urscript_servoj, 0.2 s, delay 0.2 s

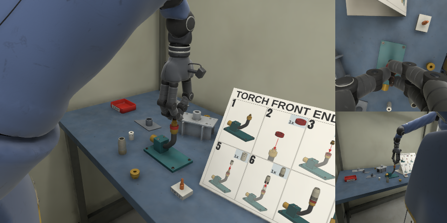R joints 137 10 -117 117 -54 34 -2, 587 86 178, 0 -1 -100, -95 -31 0, 0, tips 0 -12 176, 15 4 176, -15 13 178. Torso joints 555. Camera 212 -502 495, 46 79 -41, 87 -49 2
servoj([2.3973, 0.1770, -2.0390, 2.0346, -0.9412, 0.5978, -0.0328])
rq_move(255)
set_thumb([0.000, -0.012, 0.176])
set_index([0.015, 0.004, 0.176])
set_middle([-0.015, 0.013, 0.178])
set_torso([0.555])

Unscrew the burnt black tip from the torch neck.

servoj([2.4568, 0.1385, -2.1137, 2.0303, -0.8370, 0.6213, -0.8066])
set_thumb([0.000, -0.003, 0.173])
set_middle([-0.015, 0.003, 0.175])
